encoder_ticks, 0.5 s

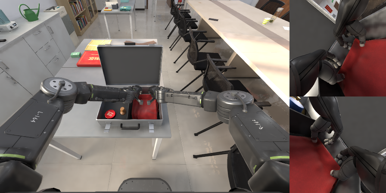R joints 70 21 -105 73 18 -36 75, 642 -49 824, 26 0 -97, 90 37 24, 25, tips 13 20 104, 20 57 106, 6 59 105, -8 34 54, -18 33 48. L joints 79 17 -122 72 18 -32 91, 645 42 824, 26 0 -97, -89 38 -24, 25, tips 12 -21 104, 20 -58 106, 6 -59 105, -8 -34 54, -18 -33 49. Torso joints 757. Base. Head 0 50. Camera 132 0 1423, 64 0 -77, 0 -100 0
2844,2292,854,2876,2252,1637,2898,25,13,20,104,20,57,106,6,59,105,-8,34,54,-18,33,48,2951,2237,662,2862,2249,1685,3084,25,12,-21,104,20,-58,106,6,-59,105,-8,-34,54,-18,-33,49,757,0,0,2048,2048,2616

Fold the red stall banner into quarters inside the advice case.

2867,2306,852,2910,2273,1619,2889,25,13,21,104,20,58,106,5,58,105,-8,34,54,-17,33,50,2986,2243,642,2898,2266,1674,3095,25,12,-21,104,20,-59,105,6,-58,105,-8,-34,55,-18,-33,50,756,0,0,2048,2048,2616
